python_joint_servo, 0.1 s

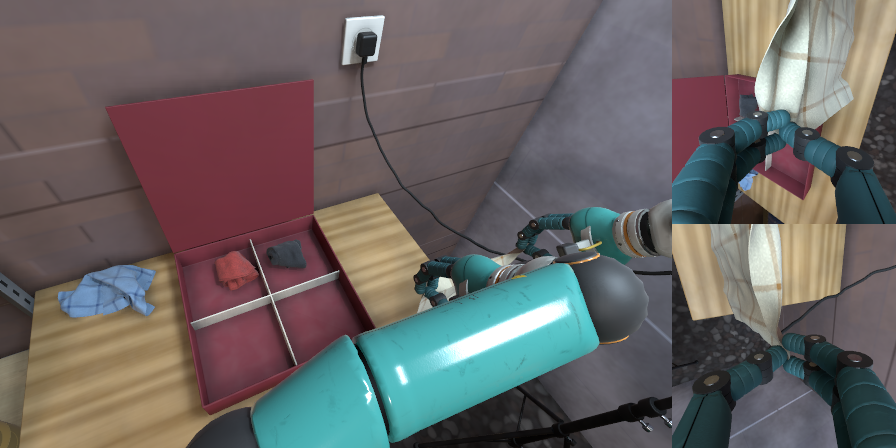R joints 146 81 -74 123 93 -90 73, 506 -172 1023, 54 2 -84, 84 3 54, 0, tips 0 -6 144, 12 7 146, -12 6 146. L joints 147 56 -72 114 90 -98 92, 499 45 1022, 54 2 -84, -84 -3 -54, 0, tips 0 4 143, 12 -3 145, -12 -5 145. Torso joints 306. Base. Camera 343 306 1447, 57 -32 -75, -40 -91 8
right.servo_j([2.540, 1.419, -1.299, 2.148, 1.627, -1.575, 1.269])
right.gripper.move(0.000)
right.move_thumb(0.000, -0.006, 0.144)
right.move_index(0.012, 0.007, 0.146)
right.move_middle(-0.012, 0.006, 0.146)
left.servo_j([2.559, 0.976, -1.259, 1.987, 1.565, -1.710, 1.600])
left.gripper.move(0.000)
left.move_thumb(0.000, 0.004, 0.143)
left.move_index(0.012, -0.003, 0.145)
left.move_middle(-0.012, -0.005, 0.145)
torso.move(0.306)
base.move(0.000, 0.000, 0.000)

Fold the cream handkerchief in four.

right.servo_j([2.542, 1.421, -1.298, 2.152, 1.629, -1.577, 1.271])
right.move_thumb(0.000, 0.000, 0.141)
right.move_index(0.012, 0.000, 0.143)
right.move_middle(-0.012, 0.001, 0.143)
left.servo_j([2.561, 0.977, -1.258, 1.990, 1.567, -1.712, 1.603])
left.move_thumb(0.000, -0.001, 0.140)
left.move_index(0.012, 0.000, 0.143)
left.move_middle(-0.012, 0.000, 0.143)
base.move(-0.002, -0.001, 0.000)
